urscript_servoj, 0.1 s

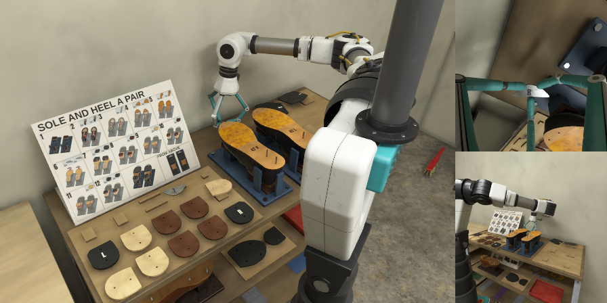R joints 59 67 -61 82 -95 82 33, 543 -400 55, 4 14 -99, -93 37 1, 26, tips 0 -18 166, 17 9 167, -18 10 167. Torso joints 364. Base. Camera -67 510 823, 42 -66 -62, -84 -54 0
servoj([1.0237, 1.1610, -1.0622, 1.4291, -1.6657, 1.4365, 0.5797])
rq_move(218)
set_thumb([0.000, -0.018, 0.166])
set_index([0.017, 0.009, 0.167])
set_middle([-0.018, 0.010, 0.167])
set_torso([0.364])
set_base([0.000, 0.000, 0.0000])

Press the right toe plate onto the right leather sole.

servoj([1.0885, 1.1834, -1.0490, 1.5068, -1.6816, 1.5154, 0.3522])
rq_move(239)
set_thumb([0.000, -0.016, 0.165])
set_index([0.011, 0.007, 0.165])
set_middle([-0.012, 0.007, 0.165])
set_base([0.000, 0.000, 0.0002])
